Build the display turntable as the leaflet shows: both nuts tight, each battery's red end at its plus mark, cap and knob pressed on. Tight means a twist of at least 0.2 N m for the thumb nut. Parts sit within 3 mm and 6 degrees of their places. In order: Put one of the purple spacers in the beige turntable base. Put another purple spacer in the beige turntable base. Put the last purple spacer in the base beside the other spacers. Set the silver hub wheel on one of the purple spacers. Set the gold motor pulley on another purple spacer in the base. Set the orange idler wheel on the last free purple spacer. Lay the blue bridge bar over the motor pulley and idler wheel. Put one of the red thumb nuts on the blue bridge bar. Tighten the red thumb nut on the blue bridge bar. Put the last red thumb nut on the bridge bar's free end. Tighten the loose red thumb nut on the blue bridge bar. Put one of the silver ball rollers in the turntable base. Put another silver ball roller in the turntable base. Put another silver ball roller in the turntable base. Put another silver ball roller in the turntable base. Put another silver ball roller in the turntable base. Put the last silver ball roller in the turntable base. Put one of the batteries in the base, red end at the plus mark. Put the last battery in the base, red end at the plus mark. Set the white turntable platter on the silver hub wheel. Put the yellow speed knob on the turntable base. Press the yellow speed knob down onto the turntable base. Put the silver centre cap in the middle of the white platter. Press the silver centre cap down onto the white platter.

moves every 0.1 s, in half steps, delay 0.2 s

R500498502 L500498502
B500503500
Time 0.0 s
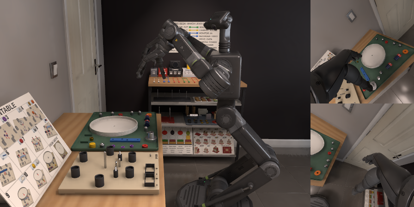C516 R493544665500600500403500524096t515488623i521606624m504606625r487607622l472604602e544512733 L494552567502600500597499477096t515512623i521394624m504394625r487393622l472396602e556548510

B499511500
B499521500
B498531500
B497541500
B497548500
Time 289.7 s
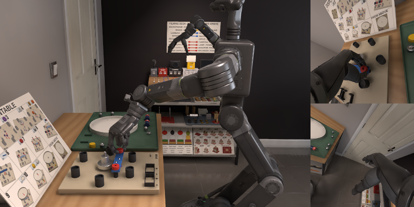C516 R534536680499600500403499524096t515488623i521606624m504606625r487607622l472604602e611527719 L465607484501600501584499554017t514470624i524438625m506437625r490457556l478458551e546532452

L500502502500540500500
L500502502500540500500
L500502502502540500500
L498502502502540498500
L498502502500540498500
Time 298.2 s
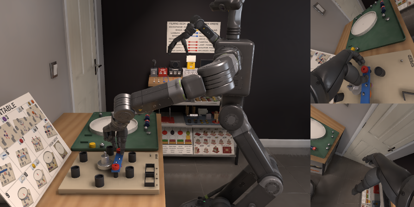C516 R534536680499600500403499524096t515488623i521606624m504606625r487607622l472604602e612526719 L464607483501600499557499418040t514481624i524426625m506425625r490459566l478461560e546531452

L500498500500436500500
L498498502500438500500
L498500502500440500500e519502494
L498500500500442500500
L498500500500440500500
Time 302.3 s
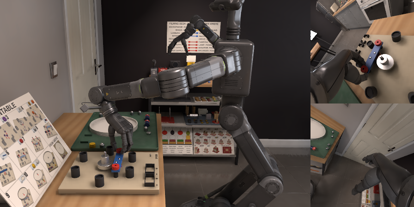C516 R534536680500600500403499524096t515488623i521606624m504606625r487607622l472604602e611527719 L464607484499600500417499555025t515475624i524435625m506436625r490459566l478461560e513540474

Lt500497500i500505500m500499500
Lt500499500i500501500m500501499
Lt501489497i499505498m499507497r500500499l501500499
Lt502481494i498509496m499511495r500500497l501500497
Lm499510496
Lt501482495i498509497m500510496r500500497l500500497
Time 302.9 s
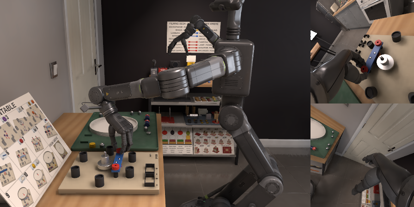C516 R534536680500600500403499524096t515488623i521606624m504606625r487607622l472604602e611527719 L464607484499600500417499555018t515472624i524438625m506438625r490459564l479461558e513540474

Lr500500497l500500498
Ll500500498
Lr500500497l500499498
L500498502500504500500
L500498502500512500500i499510497r500499497l500499498
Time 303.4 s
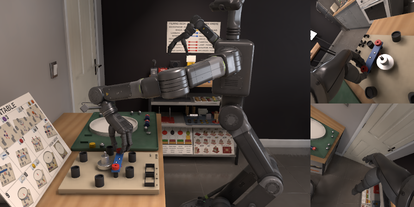C516 R534536680500600500403499524096t515488623i521606624m504606625r487607622l472604602e611527719 L464607484499600500417499555018t515471624i523438625m506439625r490459560l479460554e513540474

L500498502500522500500
L500498502500532500500
L500498500500538500500r500499499l500499498
L500498500500540500500
L500498500500540500500t500482494r499499499
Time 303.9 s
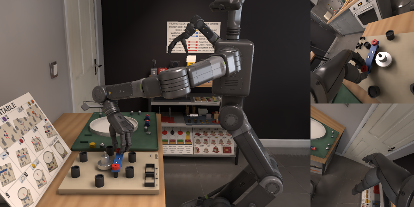C516 R534536680500600500403499524096t515488623i521606624m504606625r487607622l472604602e611527719 L464607484499600500431499572018t516471624i524438625m506439625r490458557l478459552e514539472

L500496502500538500500r499499499
L498496502500538500500t499482494
L498496500500540500500e514486485
L498496500500540500500t499479493i498512496m499512495
L498498500500538502500t500477491i498513495m499513494
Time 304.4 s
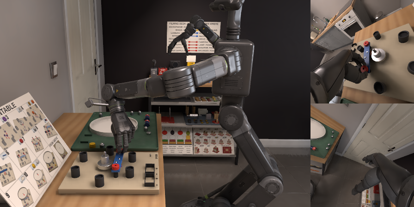C516 R534536680500600501403499524096t515488623i521606624m504606625r487607622l472604602e611527719 L464607484499600501460499592018t516471624i524438625m506439625r490457556l478458551e518538468

L498498500500538500500t501476491
L500498500500540500500t501475491i498513495m500514494
L498498500500540500500
L498498500500538500500
L498498500500538500500
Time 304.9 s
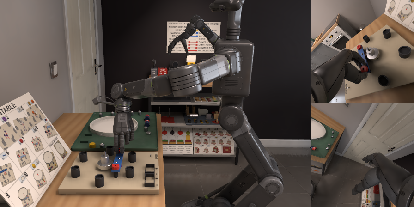C516 R534536680500600500403499524096t515488623i521606624m504606625r487607622l472604602e611527719 L464607484500600501495499600017t515471624i524439625m506439625r490457556l478458551e523536464

L498498502500540502500
L498498500500540502500
L500498500500538500500
L500498500500538500500
L500498500500540500500
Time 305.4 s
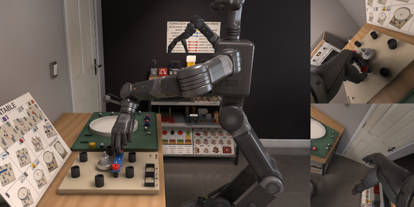C516 R534536680499600500403499524096t515488623i521606624m504606625r487607622l472604602e611527719 L465607484500600501530499596017t515471624i524439625m506439625r490457556l478458551e530535459

L500498500500540500500
L500498500500538500500
L500498500500538500500
L500498500500540500500
L500498502500540500500
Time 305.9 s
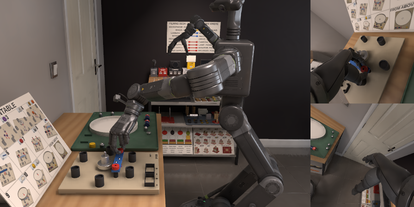C516 R534536680500600500403499524096t515488623i521606624m504606625r487607622l472604602e611527719 L465607483500600501561499579017t515471624i524439625m506439625r490457556l478458551e537534455

L500498500500540500500
L500498500502538500500
L500498502502538500500
L500498502500540500500
L500498502500540500500
